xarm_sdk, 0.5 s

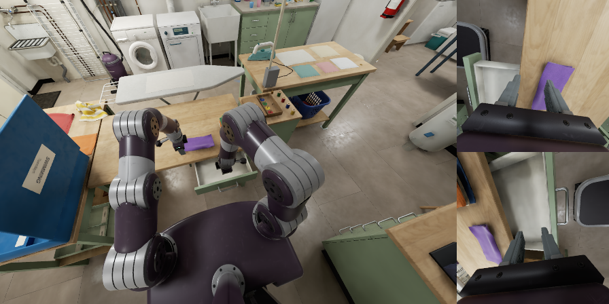R 396 -112 893, 32 0 -95, -95 0 -32, 36. L 566 87 924, 16 0 -99, 99 -2 16, 50. Base. Camera 11 -21 1642, 53 -16 -83, -29 -96 0
right.set_servo_cartesian([396.5, -112.0, 893.3, -161.5, -0.1, -90.1])
right.set_gripper_position(323)
left.set_servo_cartesian([565.8, 87.1, 924.4, 170.7, -0.1, 89.1])
left.set_gripper_position(451)
base.move(0.0, 0.0, 0.0)

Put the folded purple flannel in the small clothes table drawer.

right.set_servo_cartesian([465.2, -103.0, 900.2, -164.4, 0.1, -90.9])
right.set_gripper_position(395)
left.set_servo_cartesian([576.4, 86.8, 915.8, 169.3, -0.2, 88.6])
base.move(0.0, 0.1, 0.0)
